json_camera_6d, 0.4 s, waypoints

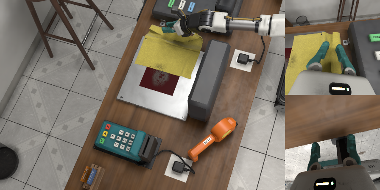R 560 -434 1389, 15 36 92, 36 -89 29, 72. L 100 -270 1378, -69 -3 72, 55 -67 50, 18. Camera 1256, -14 -36 -92
{"right": {"position": [0.560, -0.434, 1.389], "rotation": [-0.923, -0.286, 0.258, 0.356, -0.888, 0.291], "gripper": 0.072}, "left": {"position": [0.100, -0.270, 1.378], "rotation": [-0.467, -0.740, -0.484, 0.550, -0.672, 0.496], "gripper": 0.018}}

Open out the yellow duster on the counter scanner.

{"right": {"position": [0.560, -0.434, 1.389], "rotation": [-0.923, -0.286, 0.257, 0.356, -0.888, 0.292], "gripper": 0.072}, "left": {"position": [0.102, -0.230, 1.362], "rotation": [-0.730, -0.394, -0.558, 0.154, -0.891, 0.428], "gripper": 0.018}}
